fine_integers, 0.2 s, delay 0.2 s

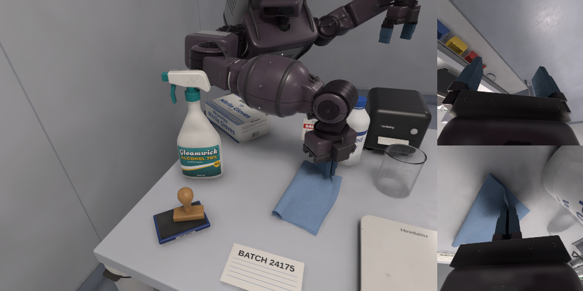R 903 -254 31, -2 8 -100, 8 99 8, 2. L 552 316 194, 0 0 -100, 0 100 0, 94. Camera 1266 -631 422, -80 26 -55, 35 93 -7
90267,-25372,3122,-1299,-31158,-1278,228,55244,31562,19443,5,31411,3,9400

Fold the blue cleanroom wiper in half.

90730,-25001,1683,-1306,-31175,-1414,516,55258,31533,19433,4,31416,5,9400
